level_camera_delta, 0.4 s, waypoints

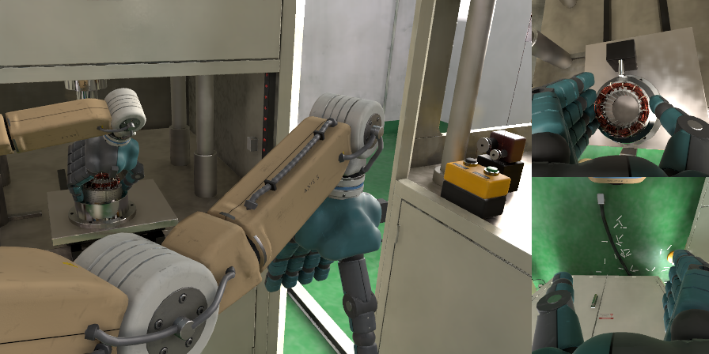R 104 425 583, 0 100 0, -41 0 91, 156, tips 0 -96 181, 43 93 184, 14 93 184, -14 93 184, -43 93 184. L -391 473 1127, -40 80 46, 89 22 40, 85, tips 0 60 180, 43 -51 184, 14 -51 184, -14 -51 184, -43 -51 184. Camera 636, 1 37 93, 100 -4 0

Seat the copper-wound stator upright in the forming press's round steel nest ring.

R500500500 L499502501499500502507t500504500i500496500m500496500r500496500l500496500
